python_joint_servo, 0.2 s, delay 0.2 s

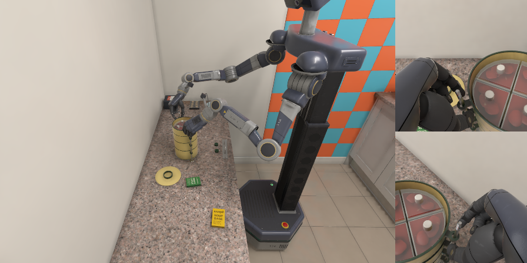R joints 21 60 -59 53 76 -58 -4, 642 -49 217, -19 37 -91, 89 46 0, 16, tips 15 25 124, 15 68 126, 6 44 74, -10 40 66, -22 39 59. L joints 38 38 -70 98 11 -73 76, 564 105 217, 19 -38 -91, -89 -45 0, 12, tips 15 -28 124, 15 -67 125, 7 -43 74, -10 -40 66, -22 -39 59. Torso joints 710. Base. Camera 474 1012 872, 4 -81 -58, -100 -3 -3
right.servo_j([0.368, 1.052, -1.038, 0.922, 1.320, -1.006, -0.075])
right.gripper.move(0.016)
right.move_thumb(0.015, 0.025, 0.124)
right.move_index(0.015, 0.068, 0.126)
right.move_middle(0.006, 0.044, 0.074)
right.move_ring(-0.010, 0.040, 0.066)
right.move_little(-0.022, 0.039, 0.059)
left.servo_j([0.668, 0.671, -1.230, 1.706, 0.196, -1.278, 1.324])
left.gripper.move(0.012)
left.move_thumb(0.015, -0.028, 0.124)
left.move_index(0.015, -0.067, 0.125)
left.move_middle(0.007, -0.043, 0.074)
left.move_ring(-0.010, -0.040, 0.066)
left.move_little(-0.022, -0.039, 0.059)
torso.move(0.710)
base.move(0.000, 0.000, 0.000)

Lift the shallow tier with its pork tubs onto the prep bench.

right.servo_j([0.386, 1.027, -1.056, 0.983, 1.276, -0.987, 0.005])
right.gripper.move(0.014)
right.move_thumb(0.015, 0.026, 0.124)
right.move_index(0.015, 0.067, 0.126)
right.move_little(-0.021, 0.039, 0.059)
left.servo_j([0.671, 0.671, -1.230, 1.703, 0.203, -1.271, 1.315])
left.gripper.move(0.013)
left.move_thumb(0.015, -0.026, 0.124)
left.move_index(0.015, -0.067, 0.126)
left.move_middle(0.006, -0.043, 0.074)
left.move_ring(-0.010, -0.040, 0.067)
left.move_little(-0.021, -0.039, 0.059)
